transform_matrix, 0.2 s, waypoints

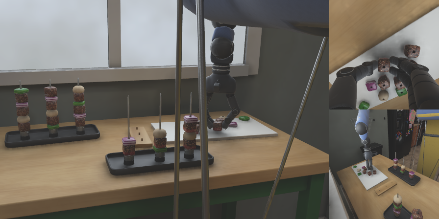R 778 -299 48, 0 0 -100, 68 73 0, 27, tips 0 -26 176, 15 23 178, -15 24 178. Camera -246 346 414, 89 -38 -26, -39 -92 2
matrix: -0.729 0.685 0.000 0.778 0.685 0.729 0.000 -0.299 0.000 0.000 -1.000 0.048; gripper: 0.027; thumb: 0.000 -0.026 0.176; index: 0.015 0.023 0.178; middle: -0.015 0.024 0.178

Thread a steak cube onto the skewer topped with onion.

matrix: -0.741 0.671 -0.001 0.774 0.671 0.741 0.001 -0.288 0.001 0.000 -1.000 0.076; gripper: 0.012; thumb: 0.000 -0.019 0.173; index: 0.015 0.017 0.176; middle: -0.015 0.019 0.176
